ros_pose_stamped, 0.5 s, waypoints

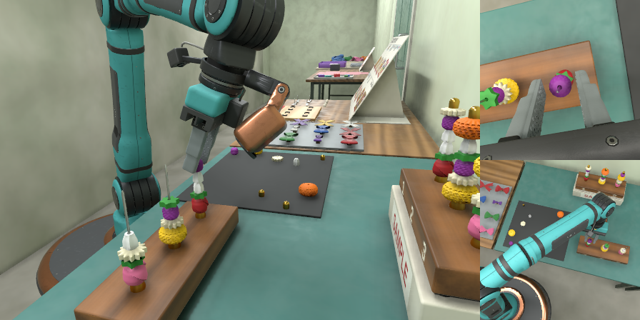R 437 -503 136, -37 6 -93, 16 99 0, 33. Camera 583 -982 301, -15 93 -32, 99 15 -4
pose: {position: {x: 0.4369, y: -0.5029, z: 0.1358}, orientation: {x: -0.078, y: -0.978, z: -0.017, w: 0.191}}
gripper: {position: 0.0326}

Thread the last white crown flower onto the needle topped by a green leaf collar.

pose: {position: {x: 0.5034, y: -0.4456, z: 0.1332}, orientation: {x: -0.078, y: -0.978, z: -0.014, w: 0.191}}
